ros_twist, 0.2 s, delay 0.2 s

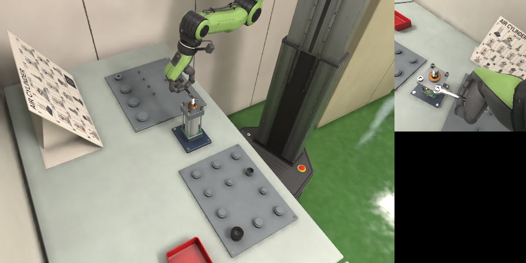R 497 -191 150, -24 15 -96, 90 -34 -28, 0, tips 17 35 106, 19 55 108, 7 45 65, -10 42 57. Base. Camera 1082 345 881, -50 -40 -77, -66 75 3

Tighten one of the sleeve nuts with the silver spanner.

twist: {linear: {x: 0.000, y: 0.000, z: 0.000}, angular: {x: 0.00, y: 0.00, z: 0.00}}
gripper: {position: 0.000}
thumb: {thumb_x: 0.000, thumb_y: 0.000, thumb_z: 0.000}
index: {index_x: 0.000, index_y: 0.000, index_z: 0.000}
middle: {middle_x: 0.000, middle_y: 0.000, middle_z: 0.000}
ring: {ring_x: 0.000, ring_y: 0.000, ring_z: 0.000}
cmd_vel: {linear: {x: 0.000, y: 0.000}, angular: {z: 0.00}}
